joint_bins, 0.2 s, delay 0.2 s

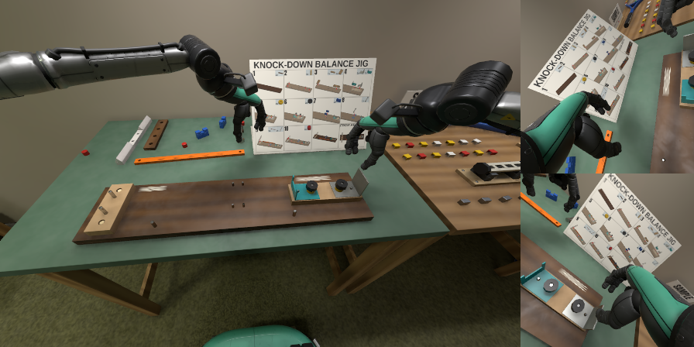R joints 88 84 -72 128 -111 67 -138, 466 -279 143, 1 0 -100, 100 10 1, 39, tips 15 20 124, 24 74 126, 6 74 125, -10 40 66, -21 39 59. L joints 111 26 -101 84 94 -50 14, 587 -20 147, 0 0 -100, -70 71 0, 64, tips 15 -7 125, 24 -86 126, 6 -86 125, -10 -40 66, -22 -39 59. Torso joints 233. Base. Head -5 38. Camera 145 -8 435, 69 -7 -72, -9 -100 1

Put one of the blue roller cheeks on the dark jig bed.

127 117 129 130 125 132 132 102 128 128 128 128 128 128 129 128 128 128 128 128 128 128 128 127 122 123 114 118 125 149 184 128 129 127 128 128 127 128 127 128 128 128 128 128 128 128 128 128 128 128 128 128
